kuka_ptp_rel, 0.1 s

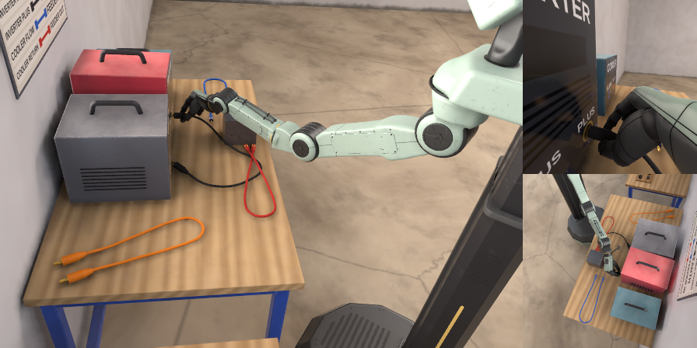R joints 8 53 43 -15 -41 61, 976 -128 861, 55 24 -80, 59 -79 17, 5, tips 21 38 148, 25 72 150, 8 52 83, -13 49 73. Torso joints 507. Base. Camera 38 995 1725, 36 -70 -61, -85 -52 8

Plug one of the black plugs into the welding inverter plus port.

PTP_REL {A1 0.03, A2 -0.02, A3 0.04, A4 0.07, A5 -0.01, A6 -0.05}
GRIP(0.0)
SET_thumb({thumb_x -0.1, thumb_y 3.3, thumb_z -2.0})
SET_index({index_x 0.5, index_y -4.0, index_z -2.8})
SET_middle({middle_x 0.0, middle_y -0.2, middle_z -1.3})
